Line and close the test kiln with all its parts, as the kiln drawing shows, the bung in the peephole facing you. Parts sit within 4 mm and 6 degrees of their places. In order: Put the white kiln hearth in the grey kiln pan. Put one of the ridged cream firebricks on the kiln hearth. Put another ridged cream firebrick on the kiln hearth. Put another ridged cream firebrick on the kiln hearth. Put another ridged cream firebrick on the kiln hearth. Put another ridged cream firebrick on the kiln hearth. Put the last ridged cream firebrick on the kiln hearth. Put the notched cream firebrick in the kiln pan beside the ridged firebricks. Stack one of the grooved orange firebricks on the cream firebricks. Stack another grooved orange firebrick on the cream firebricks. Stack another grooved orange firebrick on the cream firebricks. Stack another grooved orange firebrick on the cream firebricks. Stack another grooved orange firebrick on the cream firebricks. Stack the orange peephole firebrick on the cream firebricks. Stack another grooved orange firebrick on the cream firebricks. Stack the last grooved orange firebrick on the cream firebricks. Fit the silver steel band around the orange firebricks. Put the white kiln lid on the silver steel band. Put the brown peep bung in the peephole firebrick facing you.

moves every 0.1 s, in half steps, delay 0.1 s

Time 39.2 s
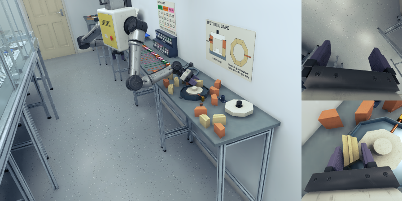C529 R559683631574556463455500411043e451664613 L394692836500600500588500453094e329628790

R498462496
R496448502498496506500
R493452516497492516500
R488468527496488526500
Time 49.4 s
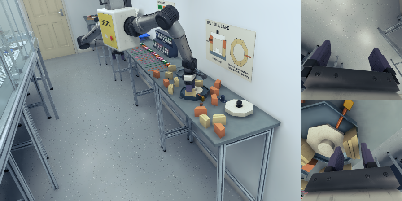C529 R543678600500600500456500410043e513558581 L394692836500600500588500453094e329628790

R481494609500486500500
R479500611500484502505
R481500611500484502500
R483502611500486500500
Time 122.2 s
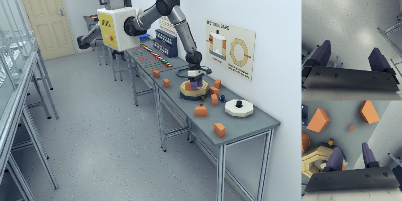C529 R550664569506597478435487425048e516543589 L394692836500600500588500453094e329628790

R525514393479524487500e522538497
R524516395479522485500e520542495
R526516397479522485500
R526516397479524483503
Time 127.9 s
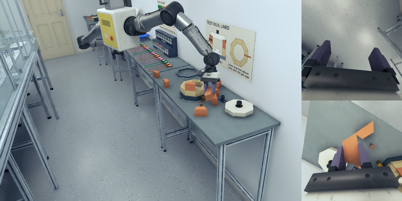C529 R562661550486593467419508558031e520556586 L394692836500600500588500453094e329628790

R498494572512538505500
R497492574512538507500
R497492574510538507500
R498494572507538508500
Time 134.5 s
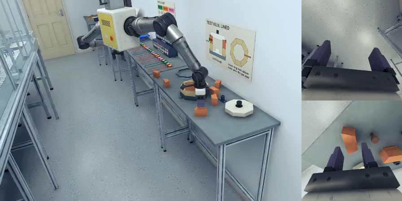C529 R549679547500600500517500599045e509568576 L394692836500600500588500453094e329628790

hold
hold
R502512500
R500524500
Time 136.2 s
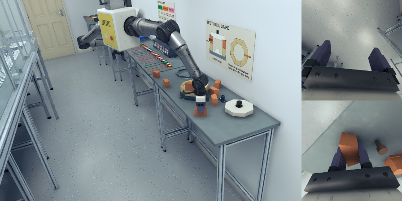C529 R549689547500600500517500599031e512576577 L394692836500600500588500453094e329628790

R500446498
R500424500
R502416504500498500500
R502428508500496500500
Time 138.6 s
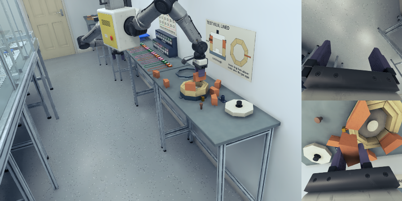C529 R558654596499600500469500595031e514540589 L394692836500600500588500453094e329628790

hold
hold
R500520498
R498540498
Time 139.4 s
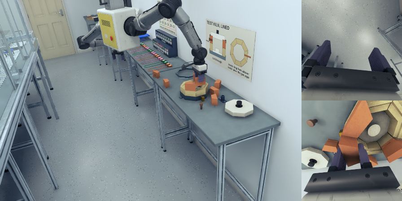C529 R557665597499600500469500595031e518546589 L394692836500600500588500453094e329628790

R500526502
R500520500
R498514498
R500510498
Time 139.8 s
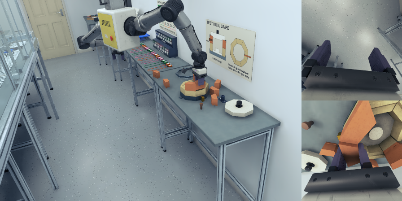C529 R557670597499600500469500595031e521551589 L394692836500600500588500453094e329628790

R500508498
R502508500
hold
R500502500
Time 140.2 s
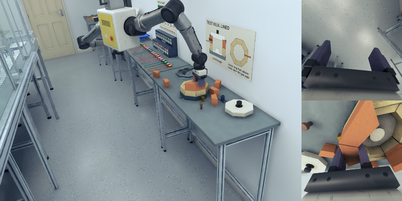C529 R557672597499600500469500595031e521553588 L394692836500600500588500453094e329628790

hold
hold
R500502500500500500514
R500502500500500500512
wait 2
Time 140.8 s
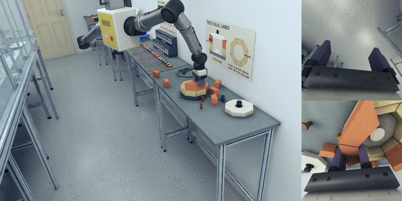C529 R557672597500600500469500595032e521553588 L394692836500600500588500453094e329628790

hold
hold
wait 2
R498496500e504492504 L500496500e500496498
R498484500e504480504 L500484500e500482498
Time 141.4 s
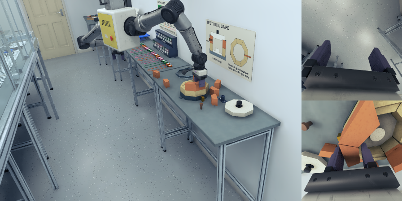C529 R557672597499600500469500595043e521553588 L394692836500600500588500453094e329628790

R500466500e502466502 L500466500e500466498
R502452500e498454500 L500454500e498456500
R500446500e496448502 L500448500e498454500
R500450500e498452500 L500450500e498456500
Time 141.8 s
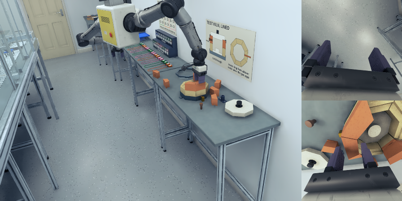C529 R557664597500600500469500595043e522546589 L394684836500600500588500453094e329622790

R500456500e500458500 L500456500e500456500
R500464500e502464498 L500464500e500458500
R500476500e504474498 L500476500e502466500
hold
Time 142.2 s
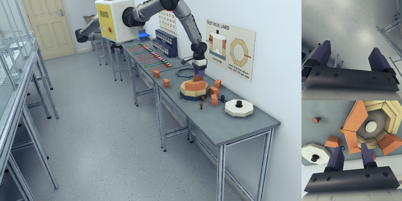C529 R557654597500600500469500595043e522535589 L394675836500600500588500453094e329611790

hold
hold
hold
hold
R515508513502492498505
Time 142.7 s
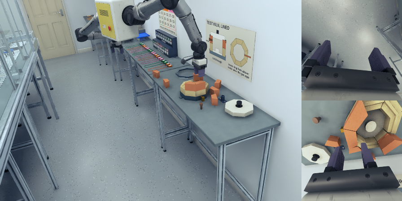C529 R557654597500600500469500595043e522535589 L394675836500600500588500453094e329611790

R530516526506482496500
R546526541508474495500
R557532550511470491500
R561536552513466489500
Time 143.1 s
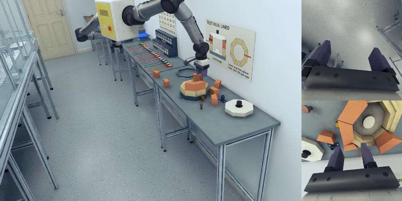C529 R563658602502600504458497591045e522542587 L394674836500600500588500453094e329611790

R563534554511464489500
R563534554511466489500
R563534556511466487500
R561536556509466487500
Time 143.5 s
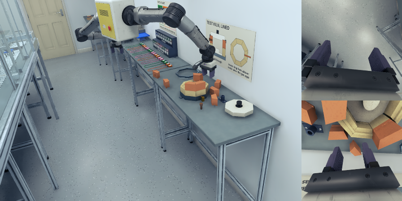C529 R576665614507599513436494577048e522561583 L394674836500600500588500453094e329611790

R561538556509468487503
R559538550509470487500
R553536543507474486500
R540532533505480488500
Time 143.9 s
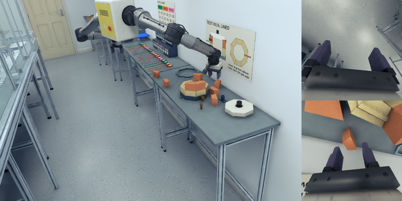C529 R589673625512597523419496559048e521585585 L394674836500600500588500453094e329611790

R527526522503486490494
R513516511
R504506504500498498500
R500500500500500500504
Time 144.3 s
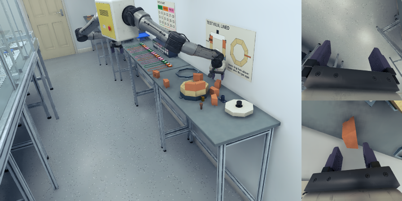C529 R596679630515595526413500549051e522597589 L394674836500600500588500453094e329611790

R500498498500500500514
hold
R500500500
hold
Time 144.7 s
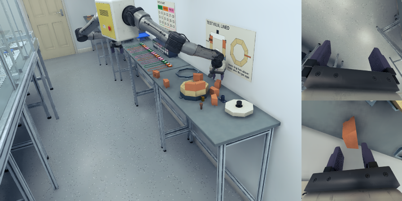C529 R596679630515595526413500549045e522597589 L394674836500600500588500453094e329611790

R500500500500500500503
R500500500500500500494
hold
hold
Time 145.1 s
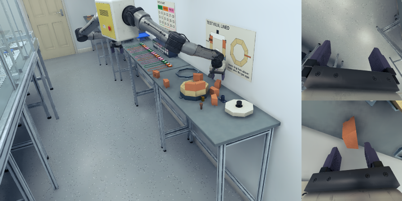C529 R596679630515595526413501549049e522597589 L394674836500600500588500453094e329611790

hold
R500512500
R500524500
R498536502
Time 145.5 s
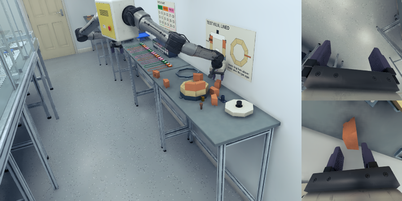C529 R596681630515595526413500549045e522599590 L394674836500600500588500453094e329611790

R500540500502500500492
R500534500
R502522500
hold
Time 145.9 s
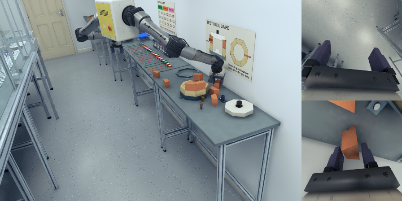C529 R596688630515595527413500549040e522604593 L394674836500600500588500453094e329611790

hold
hold
R500500500498500500484
hold
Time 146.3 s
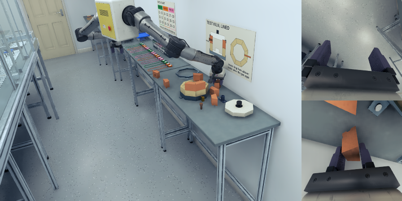C529 R596688630515595527413500549033e522604593 L394674836500600500588500453094e329611790

hold
hold
R500486500
R498462500
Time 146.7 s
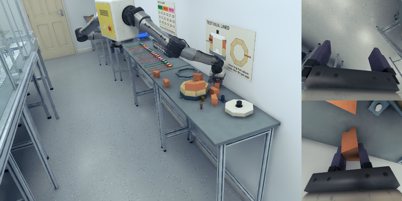C529 R596688630515595527413500549031e522604593 L394674836500600500588500453094e329611790

R500436500
R500418500
R498420502502502502500
R494438502
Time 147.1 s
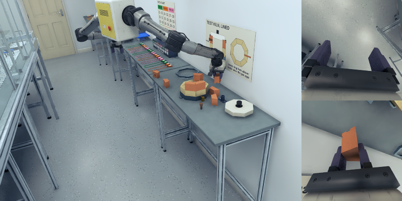C529 R596674630516595526413501549031e522595589 L394674836500600500588500453094e329611790

R494462502500502500500
R496484502500502500500
hold
hold
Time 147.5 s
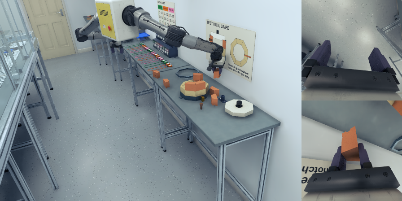C529 R594667631515595526414500551031e522587586 L394674836500600500588500453094e329611790

hold
R494476498500502500500
R484450499500506500500
R464436498498516500500
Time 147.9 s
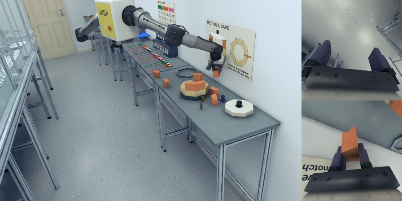C529 R593664631516595526415500552031e522585585 L394674836500600500588500453094e329611790

R440438502498526502500
R422454503498532502500
R414474505500536502500
R410488504500538502500e495416512
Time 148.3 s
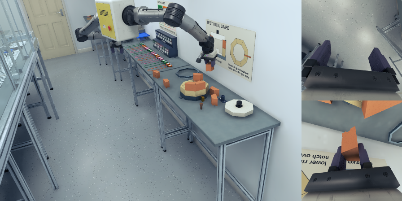C529 R580653631521596521427501568031e523558583 L394675836500600500588500453094e329611790

R410492504500538502500e484446501
R410494504502538500500
R412498505502536498500
R420500505502534498500
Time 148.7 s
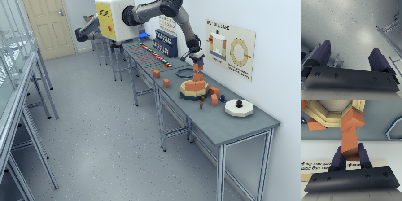C529 R561651632525596515448500585031e520544584 L394674836500600500588500453094e329611790

R432504504502530498500
R448508501502524498500
R462510502500518500500
R480506501
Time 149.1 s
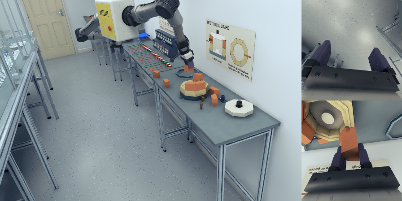C529 R547652633530595511466500594031e514545580 L394674836500600500588500453094e329611790

R494502500500502500500
hold
hold
R502524500
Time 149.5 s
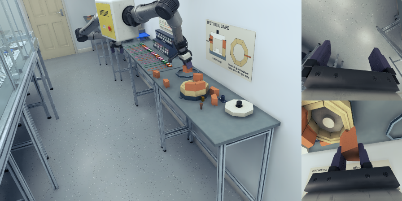C529 R546653633530595510468500595031e514546580 L394674836500600500588500453094e329611790

R502546498
R502552496
R502544494
R502536494
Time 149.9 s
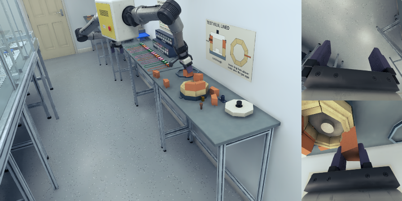C529 R546662632530595510468500595031e516553580 L394674836500600500588500453094e329611790

R502530496
R500526500
R500522500
R500516500
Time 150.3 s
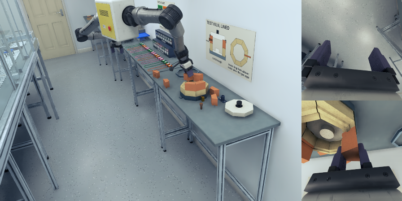C529 R546668631530595510468500595031e517559580 L394674836500600500588500453094e329611790

R500512500
R500510500
R500508500
hold
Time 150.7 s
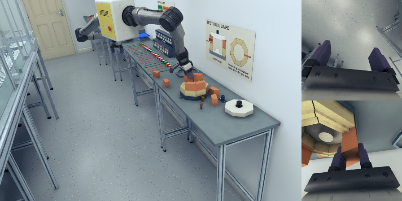C529 R546671631530595510468500595031e518562580 L394674836500600500588500453094e329611790

hold
R500502500500500500514
R500502500500500500513
hold
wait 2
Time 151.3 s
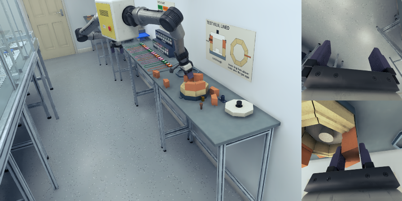C529 R546671631529595510468500595041e518562580 L394675836500600500588500453094e329611790

R500500500
R500488500
R498464500
R494452504498494500500
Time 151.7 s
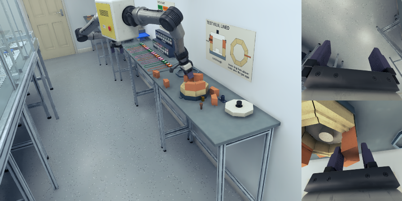C529 R546669631530595510468500595044e518561580 L394674836500600500588500453094e329611790

R483456511494482502500
R473472520490472503500
R467488522488468503500
R467500522488466505505
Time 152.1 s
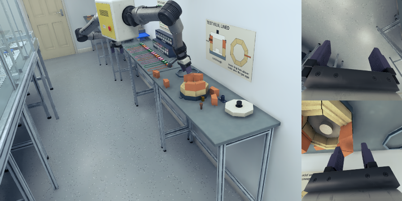C529 R542661634527596509455505589044e517554580 L394674836500600500588500453094e329611790

R467508522490466505500
R464510524490464505500
R465510522490464505500
R465510522490466505497
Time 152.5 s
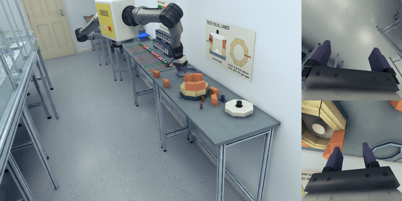C529 R534663640520598507430510571049e519559581 L394674836500600500588500453094e329611790

R467512522492466505500
R467514522492466505500
R467514522492466505500
R465514522492464505500
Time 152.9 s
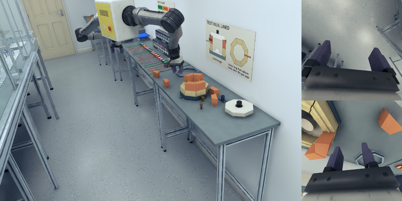C529 R528665644516599505416511553046e519564581 L394674836500600500588500453094e329611790

R465514522494464506500
R467514522494464506500
R467516522494466506500
R467516522494466506500
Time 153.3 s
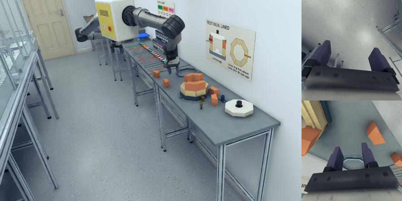C529 R520668648511599504405509528046e520573581 L394674836500600500588500453094e329611790

R467518522494464506500
R467520522496464508500
R465520522496464508500
R467522520496466506500
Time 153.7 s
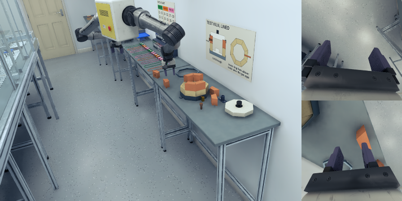C529 R513672653505600502400505502046e520583583 L394674836500600500588500453094e329611790

R469524520498470506500
R475526516498476506500
R483528511498482504500
R490522507500490502500
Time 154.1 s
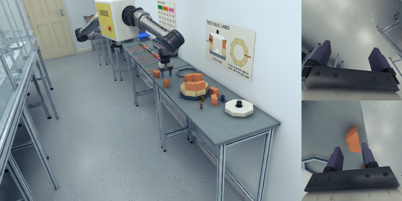C529 R507678657500600500402500480046e519595586 L394674836500600500588500453094e329611790

R496510504
hold
hold
hold
R500512500
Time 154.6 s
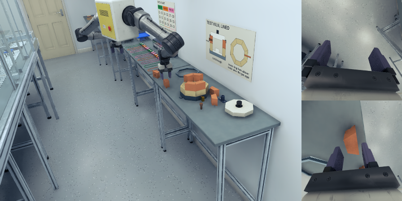C529 R506680658500600500402500478046e518596586 L394674836500600500588500453094e329611790

R500524500
R498534500
R498538500498500500491
R498532500
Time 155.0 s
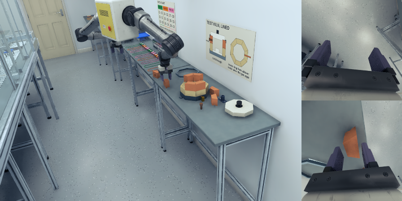C529 R506685658500600500402500479046e517601587 L394674836500600500588500453094e329611790

R500520500
hold
R500502500
R500500500502500500483
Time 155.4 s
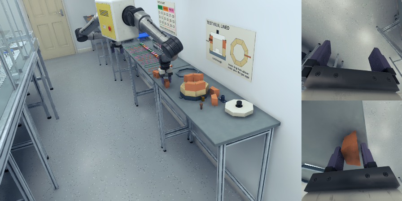C529 R506689658500600499402500478039e517602588 L394674836500600500588500453094e329611790

hold
hold
hold
R500496500
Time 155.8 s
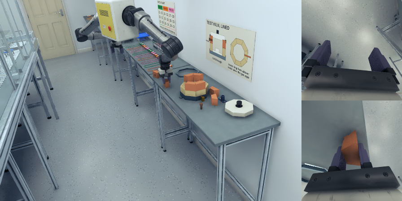C529 R506689658500600500402500478031e517602588 L394674836500600500588500453094e329611790

R500474500
R502448500
R508430496500502500500
R515426489498504500500
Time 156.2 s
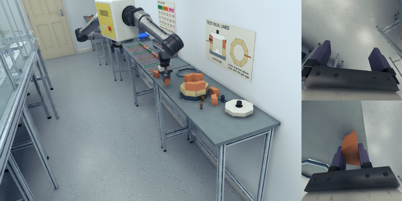C529 R506682658500600500402500479031e518599587 L394674836500600500588500453094e329611790

R521444483500508500500
R525466482500510500500
R517486487
R506496494
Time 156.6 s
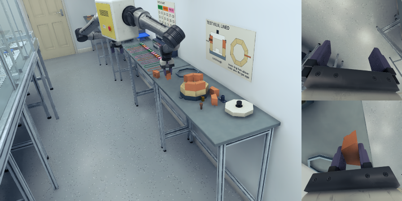C529 R511671655500600500401500484031e520586584 L394674836500600500588500453094e329611790

hold
hold
R511488487500508500500
R524476469500518500500
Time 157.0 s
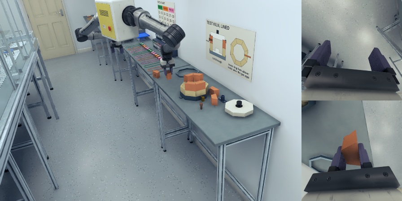C529 R511671654500600500401500485031e520585584 L394674836500600500588500453094e329611790

R537462450500526500500
R544454439500532500500
R546452435500536500500
R546454437500536500500
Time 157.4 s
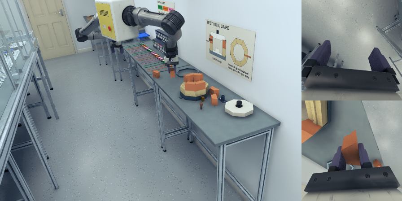C529 R519663643500600500400500506031e520567581 L394674836500600500588500453094e329611790

R546456439500534500500
R548458439500534500500e476412503
R545466445500532500500
R537478450500528500500
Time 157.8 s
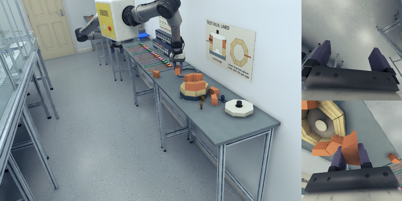C529 R529653630500600500405500531031e516545581 L394674836500600500588500453094e329611790

R526498464500522500500
R518512475500514500500
R509512489500506500500
hold
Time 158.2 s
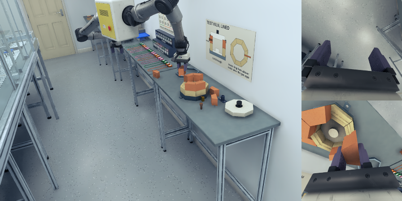C529 R534653623500600500410500544031e514539582 L394674836500600500588500453094e329611790

hold
R498524502
R500546502
R502550500
